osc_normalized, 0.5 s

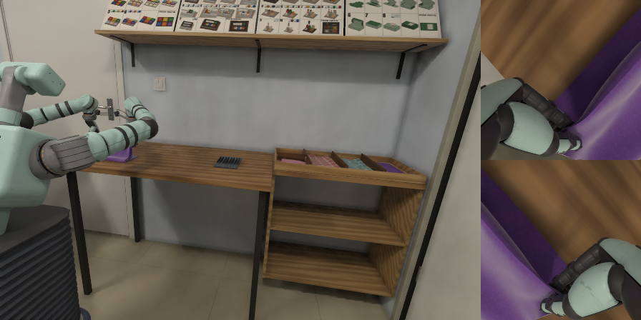R 627 -121 872, -62 -1 -79, 79 1 -62, 2, tips 12 27 106, 17 42 105, 3 41 105. L 627 112 872, -62 1 -79, -79 1 62, 2, tips 13 -29 106, 19 -43 106, 3 -43 105. Base. Camera -478 -848 1158, 95 13 -27, 15 -99 6

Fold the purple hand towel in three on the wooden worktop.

[0.115, -0.008, -0.145, 0.002, 0.086, -0.009, 1.00, 0.000, 0.000, 0.000, 0.000, 0.000, 0.000, 0.000, 0.000, 0.000, 0.126, -0.004, -0.135, 0.009, 0.087, 0.001, 1.00, 0.000, 0.000, 0.000, 0.000, 0.000, 0.000, 0.000, 0.000, 0.000, 0.000, 0.000, 0.000]
